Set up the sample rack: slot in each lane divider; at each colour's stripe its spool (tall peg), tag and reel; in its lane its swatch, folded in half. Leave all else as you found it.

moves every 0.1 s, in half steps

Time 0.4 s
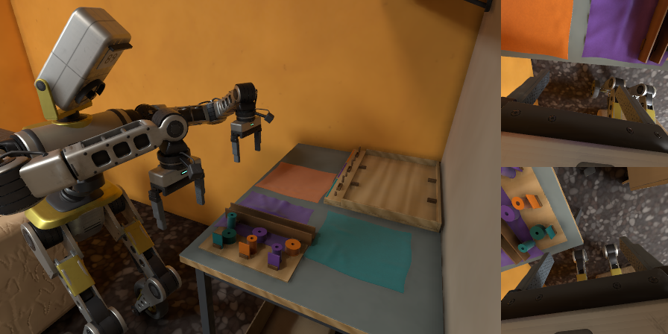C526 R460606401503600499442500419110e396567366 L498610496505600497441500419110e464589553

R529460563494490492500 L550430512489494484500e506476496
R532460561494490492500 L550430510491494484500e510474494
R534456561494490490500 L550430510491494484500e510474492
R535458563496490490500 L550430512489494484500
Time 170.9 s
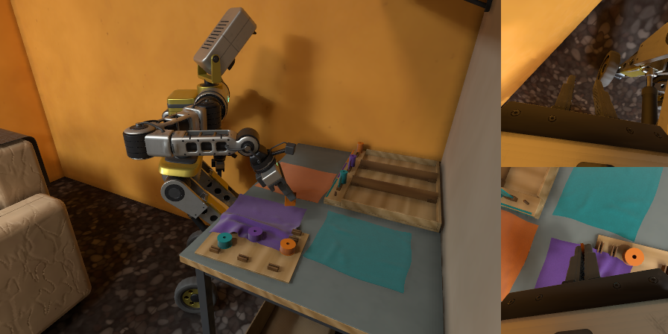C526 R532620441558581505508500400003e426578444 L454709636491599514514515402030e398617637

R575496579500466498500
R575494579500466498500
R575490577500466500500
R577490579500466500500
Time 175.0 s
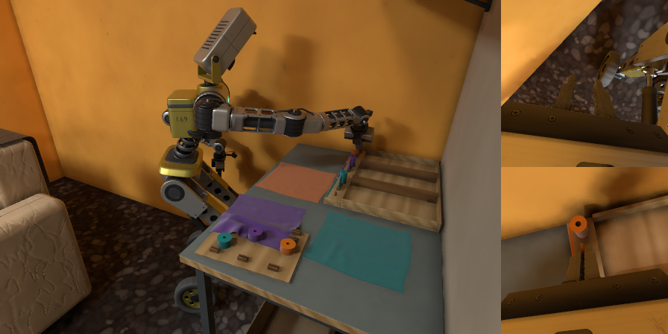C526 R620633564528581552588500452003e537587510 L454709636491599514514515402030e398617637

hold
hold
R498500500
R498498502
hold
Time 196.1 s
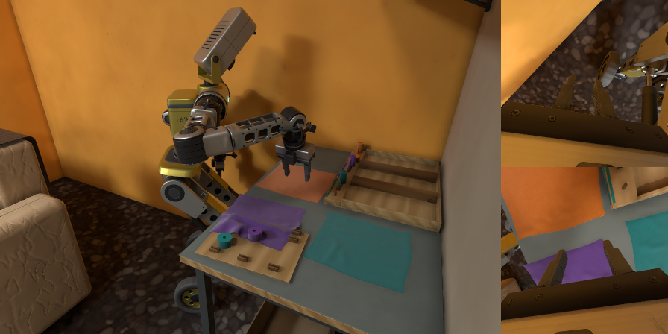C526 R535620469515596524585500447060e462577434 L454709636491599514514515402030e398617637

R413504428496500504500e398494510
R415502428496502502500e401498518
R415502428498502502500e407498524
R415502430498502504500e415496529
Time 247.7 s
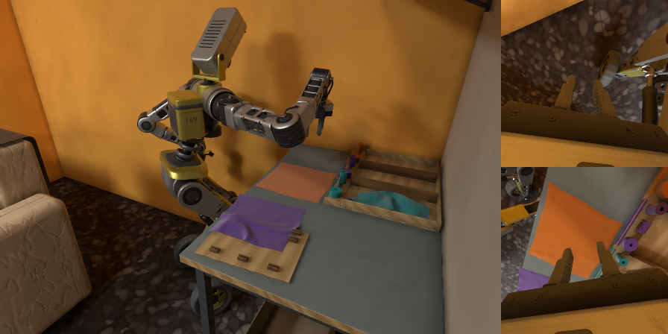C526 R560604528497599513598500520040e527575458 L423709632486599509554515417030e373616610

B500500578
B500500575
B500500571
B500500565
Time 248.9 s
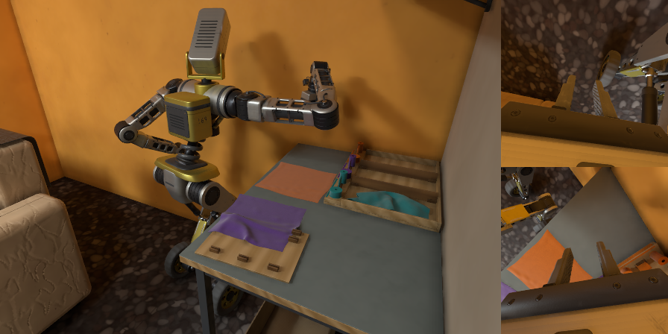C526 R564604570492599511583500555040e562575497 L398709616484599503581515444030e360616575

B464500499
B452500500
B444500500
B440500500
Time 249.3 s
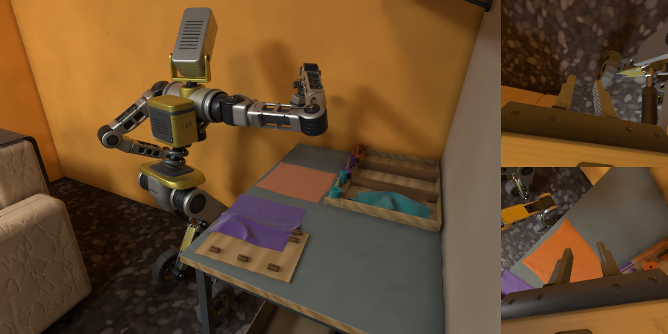C526 R550604554493599512583500555040e549575483 L384709600484599503581515443030e348617561

B441500499
B447500499
R500500502500502500500 L500500500 B457500500
B469500500
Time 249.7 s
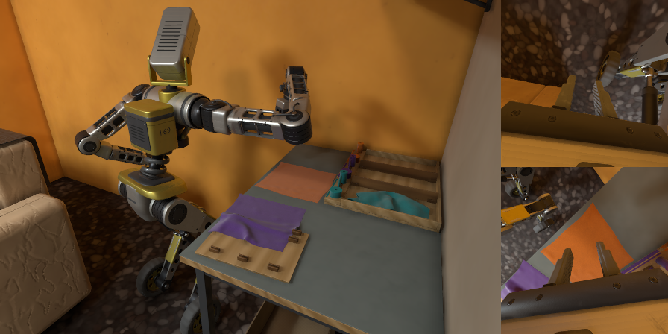C526 R535603537493599512584499554040e534575465 L370709584484599503581515443030e332616544

B484500500
B496500496
B502500485
B502500470
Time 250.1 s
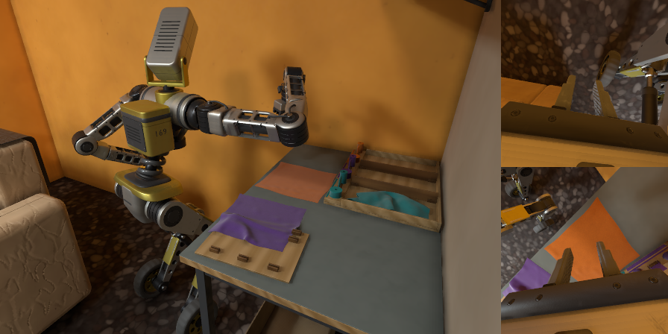C526 R534604533493599512586500552040e530575461 L370709584484599503579515441030e330616543

R500500496 B500500456
B499500444
L502500500 B499500435
R500500498 B500500429
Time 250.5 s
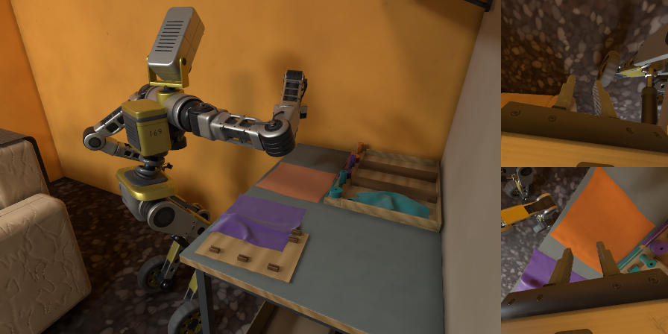C526 R533604512495599513593500536040e518575443 L380709591485599506568515428030e334617557

B500500427
B500500428
B499500432
B500500440
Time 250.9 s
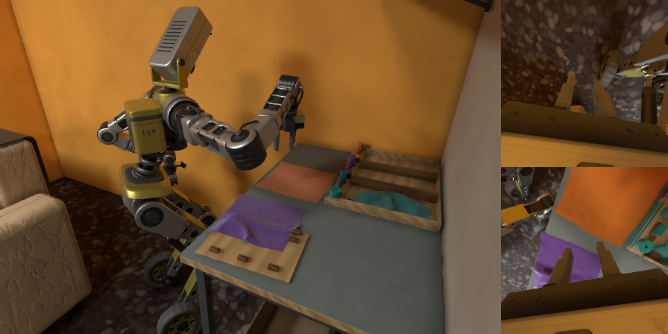C526 R527604488498599514599500516040e497576424 L394709597486599509551515415030e342617574

B500500450
B500500462
R500500502 B500500476
L498500500
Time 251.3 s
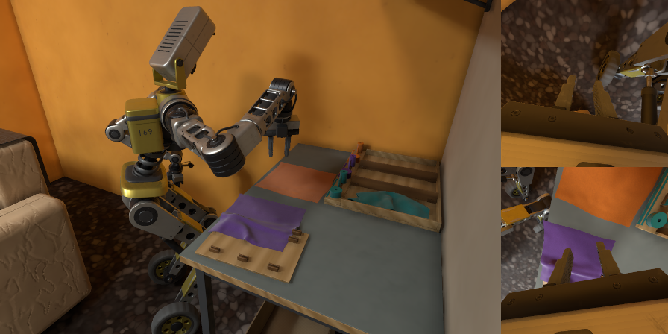C526 R522604477500599514600500506040e484576415 L401709599487599511542515411030e347617583

R502500504
hold
hold
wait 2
L502500500
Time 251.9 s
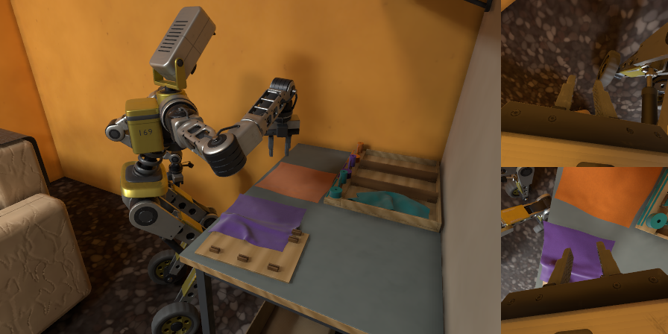C526 R522604478500599514600500506040e484575415 L401709599487599510543515411030e347616583

L508502500
L516504499498502498500
L524506497496504496500
L530508499496506496500
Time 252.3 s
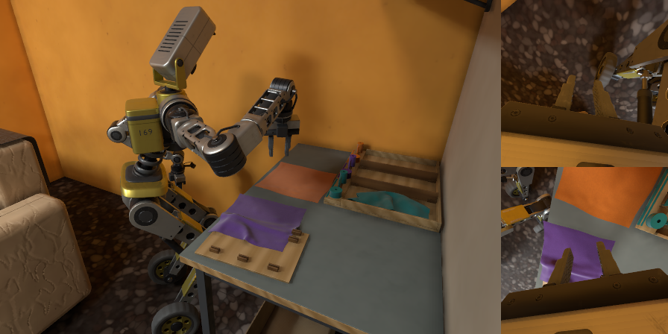C526 R522604478500599514600500506040e484575415 L405710599490599509541513410030e349619583

L538508500496508496500
L546508498494508494500
L552508498492510494500e523530527
L560508500492512492500e529534531
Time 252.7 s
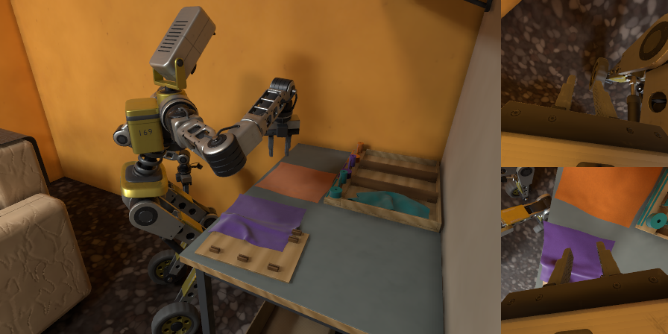C526 R522604478500599514600500506040e484575415 L415711599494600505535507407030e353624587

L566506501494512492500e533536531
L572504501494514492500e539538532
L578502503494516492500e545538536
L582500505494518492500e549536538
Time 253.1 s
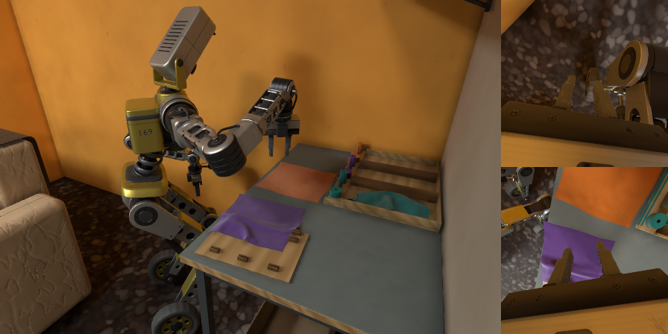C526 R522603478500599514600500506040e484575415 L431712600501600502525501403030e361633594

L584496507494520490500e552536540
L590490506492520490500e556534542
L596484494490522490500e564532541
L603474478488526488500e571530537
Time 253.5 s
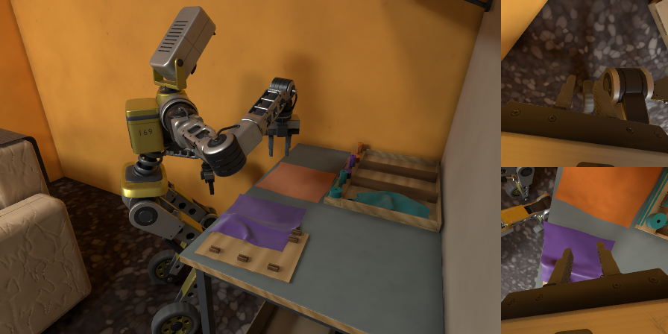C526 R522603478500599514600500506040e484575415 L451710599508600495509494401030e374640603

L606466464485528485500e575528533
L606458458485530483500e579524533
L604452458487532483500e583518535
L598446460489534486500e587512536
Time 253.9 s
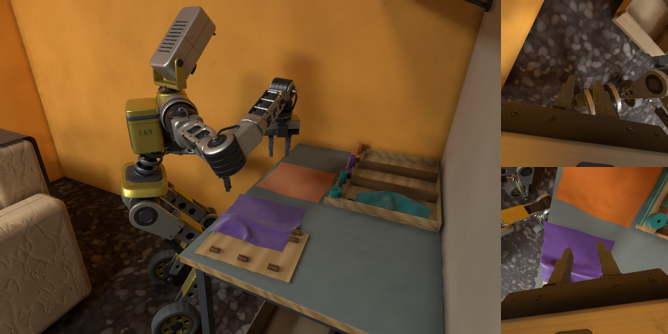C526 R522604478500599514600500506040e484576415 L474700591517597482484485402030e391645611

L592440462489536486500e589504536
L585436465491538486500e589496538
L577434469494540488500e591488538
L569430471496540488500e591482538
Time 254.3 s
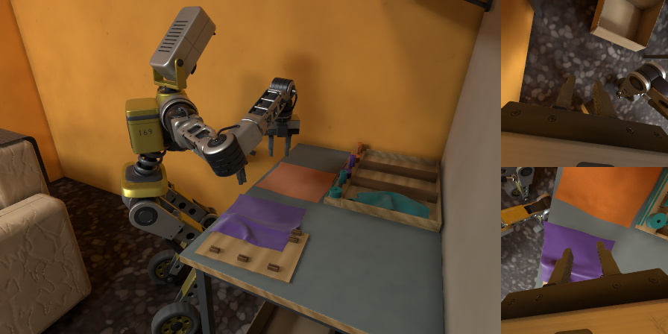C526 R522603478500599514600500506040e484575415 L492686583519594472455482412030e410645619

L563428475498540490500e589474538
L555428480502538490500e587466536
L549428486504538492500e581458535
L542428492504538492500e579452533
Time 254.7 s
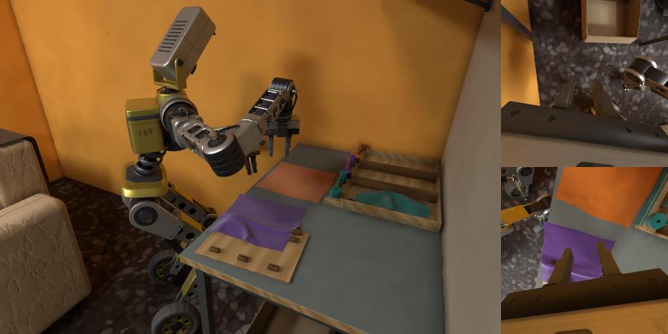C526 R522603478500599514600500506040e484575415 L503671580516593468431488428030e429638627

L538428496506538494500e573446531
L530430501510536496500e569442531
L526430505510534496500e563436529
L522430509512532496500e555434526
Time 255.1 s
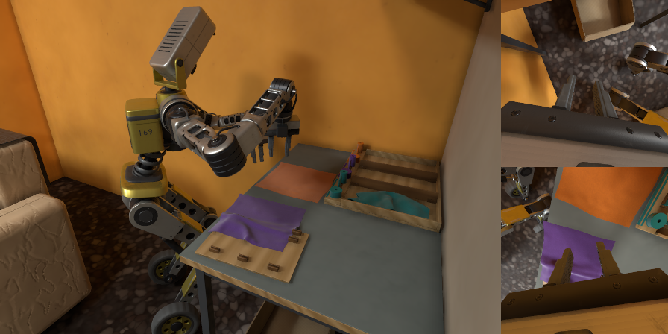C526 R522603478499599514600500506040e484576415 L510656580511595471414495449030e444625633

L518430513512530496500e549430524
L513434517512526498500e543428524
L509436518514524501500e537428520
L507436520514522501500e533428515
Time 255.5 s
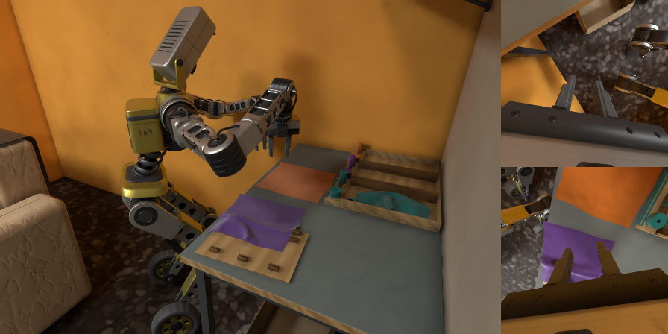C526 R522603478500599514600500506040e484575415 L512641584507598480406500466030e453610638

L505436520512522500500e525428515
L501440522512520502500e519430513
L499442522512516502500e516434511
L499444522512514502500e512438508
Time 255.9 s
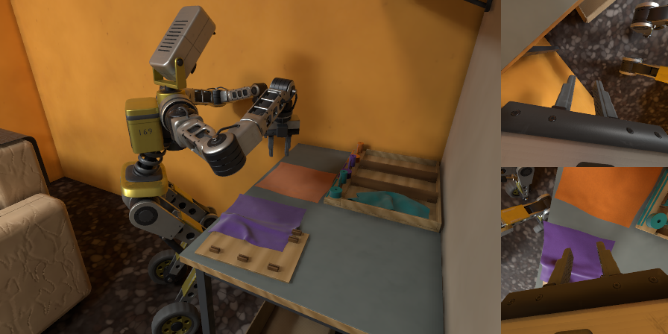C526 R522604478499599514600500506040e484575415 L512628588504599488402501479030e458595641

L497446520510512502500e508440508
L495450520510512502500e504444508
L495454518510510502500e502450506
Re500498500 L495456516508508502500e500454504
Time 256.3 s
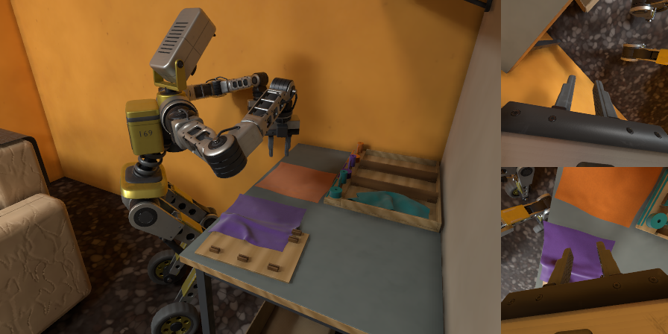C526 R522604478499599514600500506040e485576415 L511618593502600495401501488030e459583643

L493460516506506502500e498458504
Re496490500 L493466514506506500500e496462504
L496474512506504500500e496470502
L496476508504504502500e498474500
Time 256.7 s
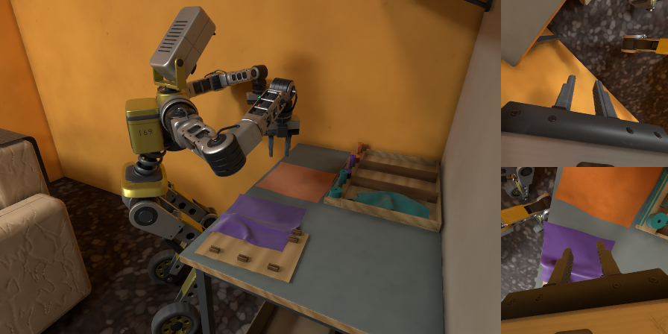C526 R522604478499599514600500506040e484575415 L510611595501600499400501491030e458575643

L496478508e498480500
L498484506502502500500e498484500
L498492504e498490500
hold
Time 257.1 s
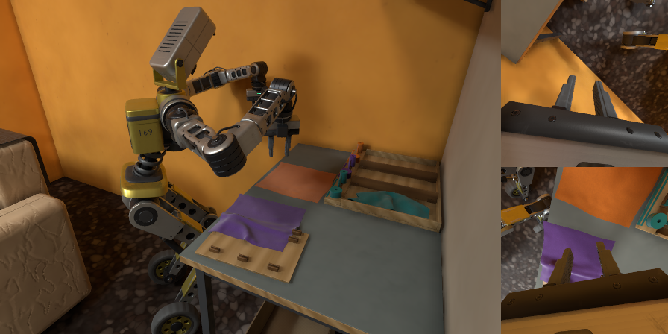C526 R522604478499599514600500506040e484575415 L510608596500600500400500493030e458571643

hold
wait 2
B501500494
B503500482
B506500468
